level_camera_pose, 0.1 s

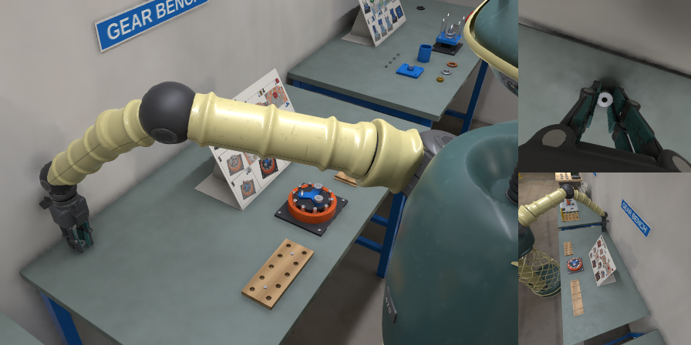R -509 995 950, 0 100 0, 55 0 83, 22. Base. Camera 1019, 0 62 78, 100 1 0
R373749488500600500555500583022 B500500500

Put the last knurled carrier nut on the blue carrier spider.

R373748488500600500556500583016
